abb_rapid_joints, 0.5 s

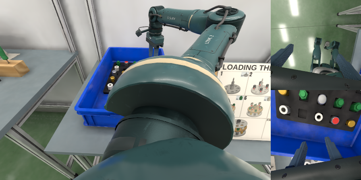R joints 64 118 -72 79 -78 87 -77, 156 -715 160, -1 -2 -100, 62 -79 1, 46. L joints 157 43 -121 99 138 -103 48, 353 221 407, 0 0 -100, 0 -100 0, 110. Torso joints 319. Base. Head -72 42. Camera 55 -79 474, 23 -71 -67, -95 -31 0
T_ROB_R: MoveAbsJ [64.5,118.5,-72.2,78.6,-78.4,87.3,-76.5], vmax, fine, tool0;
T_ROB_R: g_MoveTo 45.6;
T_ROB_L: MoveAbsJ [157.5,42.8,-121.1,98.9,138.0,-103.4,48.3], vmax, fine, tool0;
T_ROB_L: g_MoveTo 110.0;
Set_torso [319.5];
Set_base [0.0,0.0,0.0];
Set_head [-72.0,42.0];

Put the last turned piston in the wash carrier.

T_ROB_R: MoveAbsJ [65.2,109.9,-70.2,77.8,-81.9,87.6,-122.1], vmax, fine, tool0;
T_ROB_L: MoveAbsJ [157.5,42.8,-121.0,98.8,138.0,-103.4,48.3], vmax, fine, tool0;
Set_base [-0.1,0.0,0.0];
Set_head [-71.9,42.0];
